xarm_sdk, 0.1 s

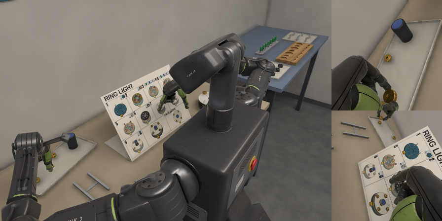R 328 -230 1040, 0 2 -100, 71 71 1, 72, tips 15 -12 123, 15 105 124, 7 44 75, -10 40 67, -21 39 59. L 585 215 924, 1 0 -100, -87 49 0, 11, tips 15 -28 124, 15 -62 126, 7 -44 65, -10 -41 58, -21 -41 52. Base. Camera -187 491 1614, 51 -66 -55, -80 -60 -2
right.set_servo_cartesian([328.2, -229.9, 1040.2, 179.4, -0.8, 135.0])
right.set_gripper_position(634)
right.move_thumb(15.3, -12.0, 123.0)
right.move_index(14.9, 105.4, 123.6)
right.move_middle(6.6, 43.7, 74.9)
right.move_ring(-10.3, 39.9, 66.5)
right.move_little(-21.1, 38.7, 59.3)
left.set_servo_cartesian([584.5, 215.2, 924.2, -179.8, 0.4, -119.4])
left.set_gripper_position(93)
left.move_thumb(15.0, -27.7, 124.1)
left.move_index(15.2, -62.4, 125.5)
left.move_middle(6.8, -44.1, 64.7)
left.move_ring(-9.6, -41.5, 58.0)
left.move_little(-21.4, -41.2, 52.3)
base.move(0.0, 0.0, 0.0)

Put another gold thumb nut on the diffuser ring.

right.set_servo_cartesian([328.1, -229.8, 1040.2, 179.4, -0.8, 135.0])
right.set_gripper_position(635)
right.move_thumb(15.8, -12.1, 122.9)
right.move_index(14.7, 105.7, 124.2)
right.move_middle(6.6, 43.7, 74.8)
right.move_ring(-10.4, 39.9, 66.5)
right.move_little(-20.9, 38.7, 59.3)
left.set_servo_cartesian([542.3, 204.9, 924.7, -180.1, -0.1, -123.9])
left.set_gripper_position(0)
left.move_thumb(15.4, -35.2, 122.4)
left.move_index(16.2, -54.8, 123.5)
left.move_middle(6.7, -44.1, 64.6)
left.move_ring(-9.8, -40.9, 58.1)
left.move_little(-21.1, -41.2, 52.3)
